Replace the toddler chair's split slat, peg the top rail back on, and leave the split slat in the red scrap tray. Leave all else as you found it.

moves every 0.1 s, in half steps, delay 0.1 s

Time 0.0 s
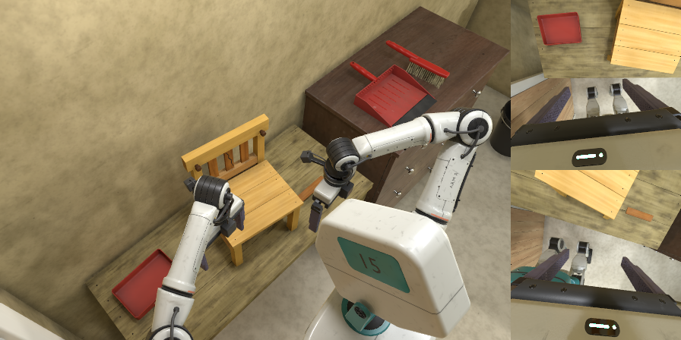C555 R547756392500600501563500578128e620684408 L475746360500600501563499578128e458702292

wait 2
R501498503499502502500
R502496508499504502500
R507494513500506504500
R509492516499506506500e529512497
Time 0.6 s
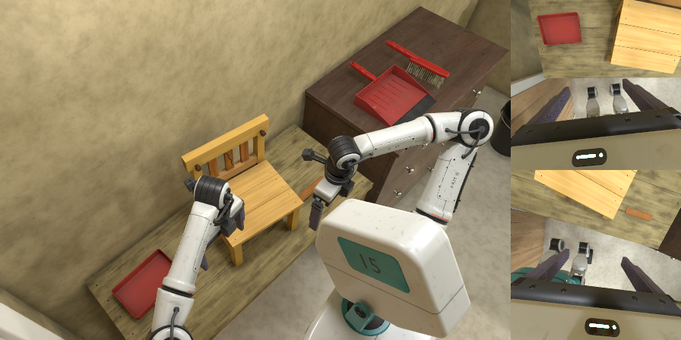C555 R547756393499600500564501577128e621685408 L475746360500600501563499578128e458702292

R510492519496508507500e531514496
R511490522495510509500e535522498
R514490525495512509500e540530501
R515492526494512511500e542536502
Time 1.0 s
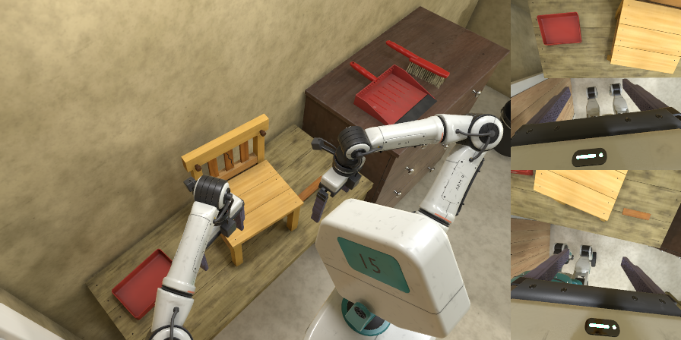C555 R550754398492600497569507572128e629689408 L475746360501600501563499578128e458702292

R516494525493512512500e544542503
R516496522491510513500e544548503
R514498521488510514500e540556505
R511502517488508514500e536564510
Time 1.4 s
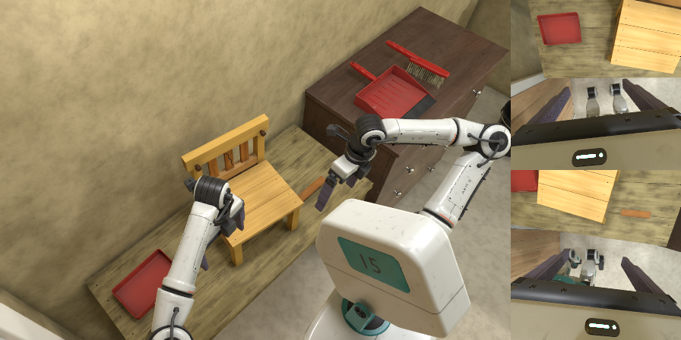C555 R553753403481598492574520565128e639699409 L475746360501600501563499578128e458702292

R507506513487504516500e527568512
R501508507485500515500e518572517
R496510503484498514500e509570518
R490512497484494512500e497570523
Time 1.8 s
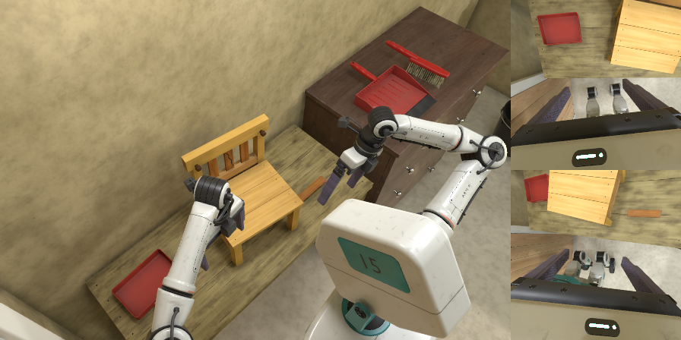C555 R554754405469593481572536560128e645715412 L475746360500600501563499578128e458702292

R483512489486490513500e482574529
R475514482487484511500e471572532
R469512477490480510500e458566532
R466510471492478507500e446556537 Le500498500
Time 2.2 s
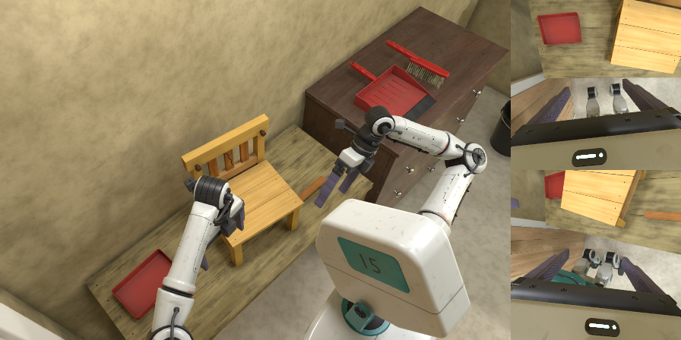C555 R550757402463587468561549562128e642731418 L475746360500600501563499578128e458702292

R463506467494474506500e437544537
R457502461500470504500e422536540
R458502460504470502500e418520536
R463502460506468501500e419506529
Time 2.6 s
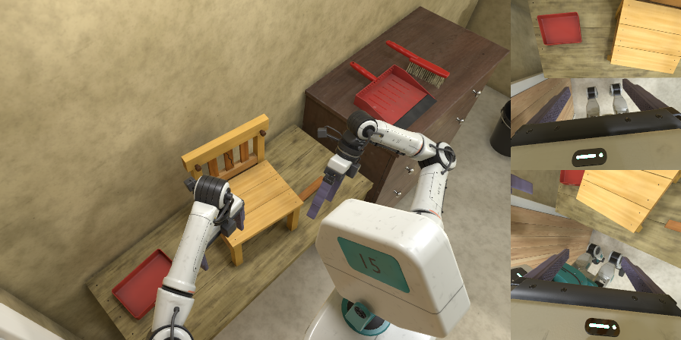C555 R541758395467585459546553572128e628742426 L475746361500600501563499578128e458702292

R465500459509468500500e417492524
R467498460513470498500e419480520
R472498463518472496500e417472515
R477500467521472495500e424468512
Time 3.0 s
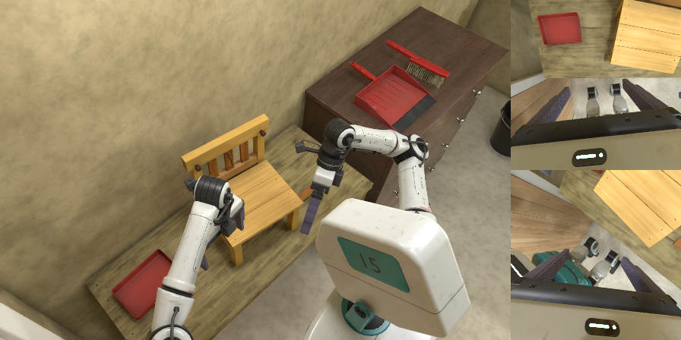C555 R533758386479589460528545585128e609741432 L475746361500600501563499578128e458702292

R479500471521474495500e431456502
R483500477523478494500e437452498
R487500482523480494500e444454495
R489500487523482494500e450454492
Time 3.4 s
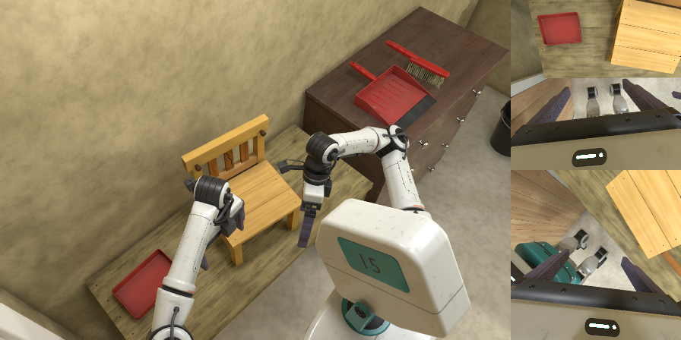C555 R529758380490596473512528595128e593731433 L475746360500600501563499578128e458702292

R490498493523486494500e456452488
R492498494521488495500e464458487
R495498497519490494500e471460487
R496498500518492496500
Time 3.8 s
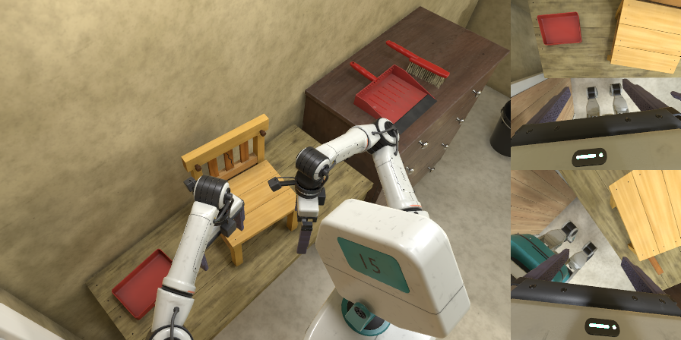C555 R527758378497599489502511599128e582721431 L475746360500600501563499578128e458702292

R496498500514494499500e482472488
R497500501510496498500
R500500500507496499500
R500500500
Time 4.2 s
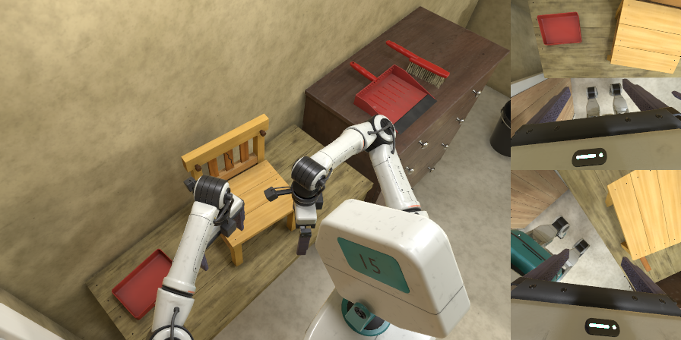C555 R526757378499600499498501600128e578715428 L475746360500600501563499578128e458702292

R500500500501500498500e501492498
hold
R500498500500500500500
hold
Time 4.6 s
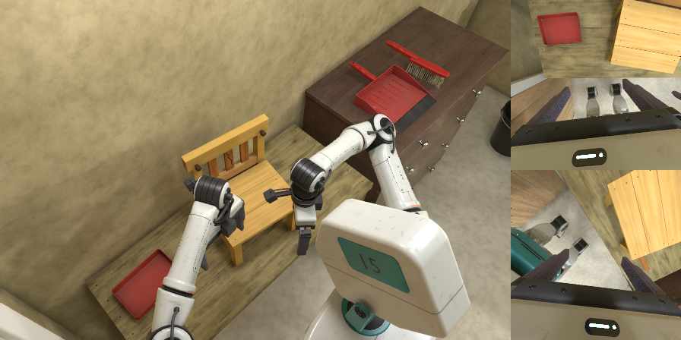C555 R526757378500600500498500600128e577714428 L475746360500600501563499578128e458702292

R500500500
hold
R500494500e500494500 L500494500e500494500
R500480500e500480500 L500480500e500480500
R500464500e498466499 L500462500e500466500
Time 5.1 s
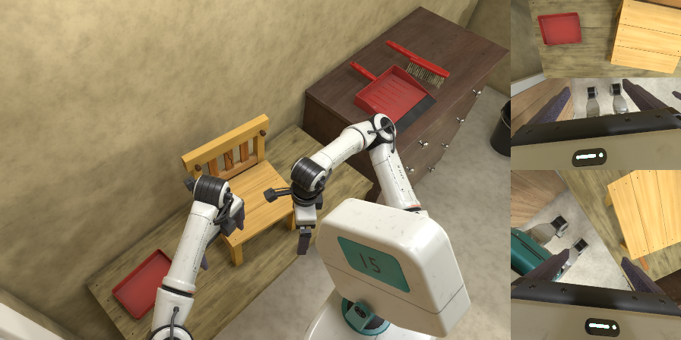C555 R526756378500600500498500600128e578713428 L475745360500600501563499578128e458702292

R500452500e498458499 L500452500e502456501
R500452500e498456499 L500452500e502456501
R500456500e500456500 L500456500e502458501
R500464500e500460500 L500464500e500462500
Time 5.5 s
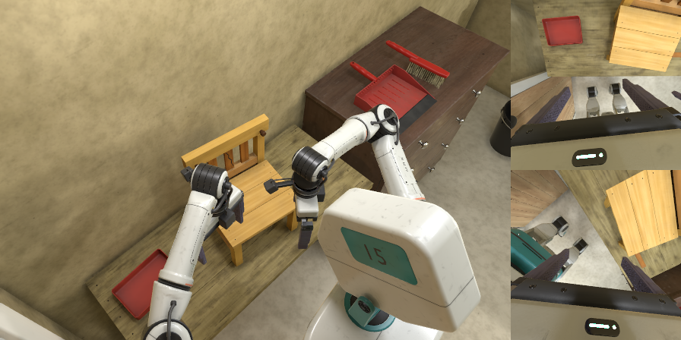C555 R526746378500600500498500600128e577704428 L475735360500600501563499578128e458693292

R500478500e501470503 L500478500e496468498
hold
hold
L500500500
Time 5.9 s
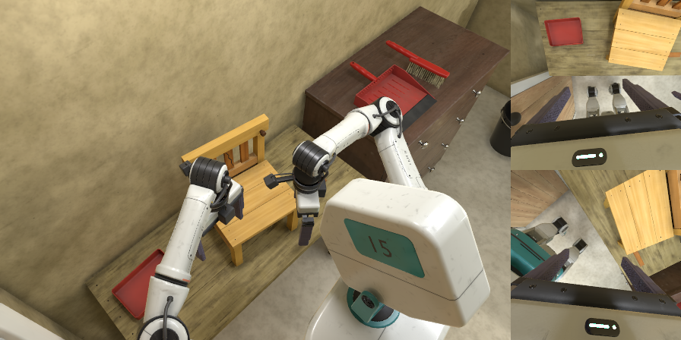C555 R526742378500600500498500600128e577698428 L475731360500600501563499578128e458686292

hold
hold
R500498500 B500500498
B500500492
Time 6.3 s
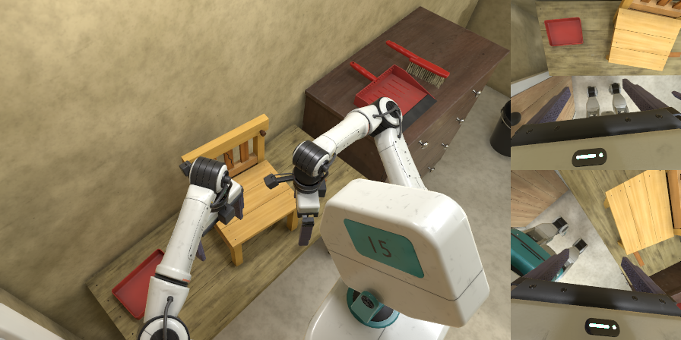C555 R526742378500600500498500600128e577698428 L475731361500600501563499578128e458687292

B500500483
B500500473
B500500464
R502500501 L502500501 B500500455
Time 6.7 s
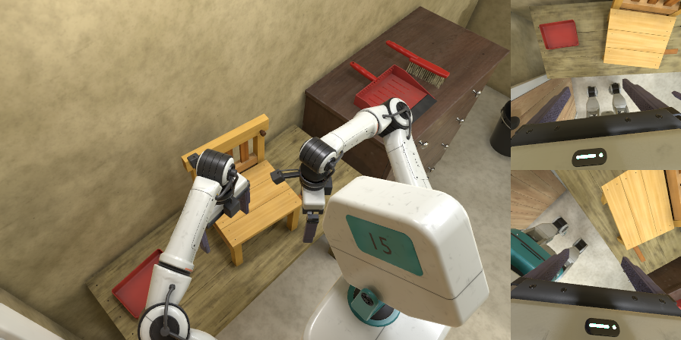C555 R531742381500600500504500600128e584698427 L479731366501600501568499574128e457687297

B500500448
B500500441
B500500435
L501500503 B500500430
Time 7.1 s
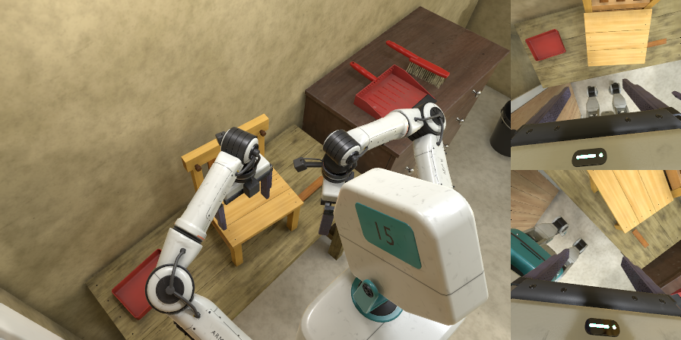C555 R545742386500600500521500598128e604698423 L492731380501600501579499561128e458687315

B500500426
B500500423
B500500421
B500500420
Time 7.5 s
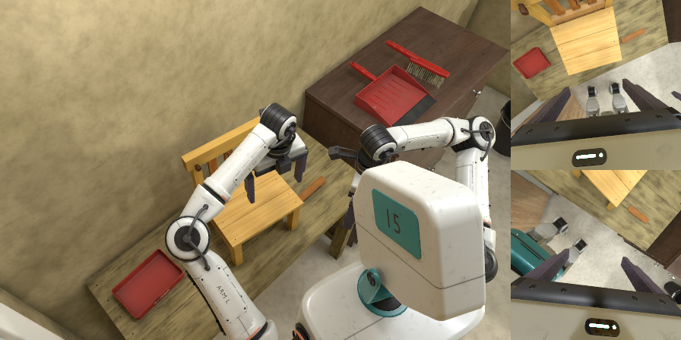C555 R566742389500600500543500590128e630698412 L512731396501600500591499541128e465687339

B500500421
B500500423
B500500426
B500500431
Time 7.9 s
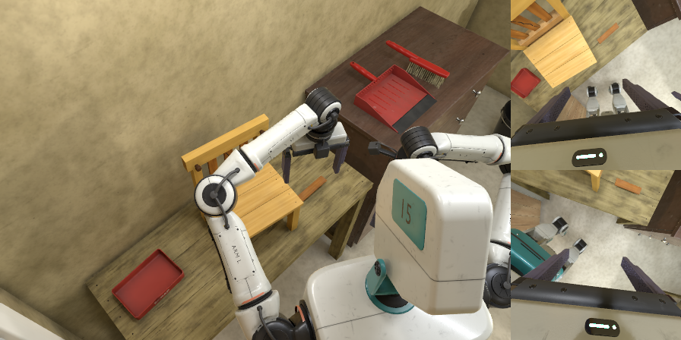C555 R587742387500600501563500577128e655698393 L537731406501600500598499518128e477687363

B500500436
B500500442
L498500499 B500500449
B500500457
